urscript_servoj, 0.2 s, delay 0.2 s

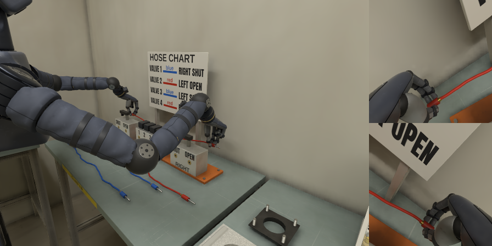R joints 53 26 -34 74 38 -73 11, 699 -220 102, 1 0 -100, 98 21 1, 8, tips 15 35 124, 23 58 125, 6 58 125, -10 42 56, -22 42 51. L joints 57 67 -61 99 51 -62 47, 587 396 103, 1 1 -100, -98 -20 -1, 8, tips 15 -34 124, 24 -57 125, 5 -57 125, -10 -42 56, -22 -41 51. Torso joints 694. Base. Camera 125 -841 465, 54 78 -31, 82 -57 1
servoj([0.9196, 0.4520, -0.5975, 1.2949, 0.6624, -1.2789, 0.1904]) # right
rq_move(234) # right
set_thumb([0.015, 0.035, 0.124]) # right
set_index([0.023, 0.058, 0.125]) # right
set_middle([0.006, 0.058, 0.125]) # right
set_ring([-0.010, 0.042, 0.056]) # right
set_little([-0.022, 0.042, 0.051]) # right
servoj([0.9883, 1.1640, -1.0614, 1.7240, 0.8821, -1.0877, 0.8204]) # left
rq_move(233) # left
set_thumb([0.015, -0.034, 0.124]) # left
set_index([0.024, -0.057, 0.125]) # left
set_middle([0.005, -0.057, 0.125]) # left
set_ring([-0.010, -0.042, 0.056]) # left
set_little([-0.022, -0.041, 0.051]) # left
set_torso([0.694])
set_base([0.000, 0.000, 0.0000])

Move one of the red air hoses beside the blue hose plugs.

servoj([1.0184, 0.5438, -0.5454, 1.4387, 0.7614, -1.5058, 0.2230]) # right
rq_move(255) # right
set_thumb([0.017, 0.057, 0.116]) # right
set_index([0.022, 0.049, 0.122]) # right
set_middle([0.006, 0.047, 0.120]) # right
servoj([1.1772, 1.1938, -1.0376, 1.8689, 1.0199, -1.3332, 0.8262]) # left
rq_move(255) # left
set_thumb([0.017, -0.053, 0.117]) # left
set_index([0.021, -0.048, 0.122]) # left
set_middle([0.005, -0.048, 0.121]) # left
set_ring([-0.011, -0.044, 0.055]) # left
set_little([-0.021, -0.041, 0.051]) # left
set_torso([0.693])
set_base([0.000, 0.000, -0.0001])
